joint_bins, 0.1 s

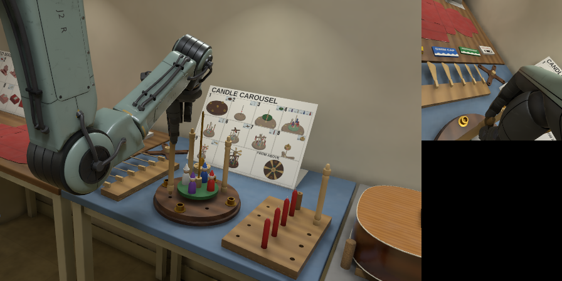R joints 2 1 119 25 -88 -35, 527 88 218, 3 3 -100, 78 63 4, 5, tips 20 38 148, 22 70 150, 8 54 76, -14 51 67. Torso joints 780. Base. Camera -220 -413 527, 84 43 -34, 48 -87 7

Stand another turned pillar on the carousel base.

128 128 128 128 128 128 0 128 128 128 128 128 128 128 128 128 128 128 128 128 128 128 128
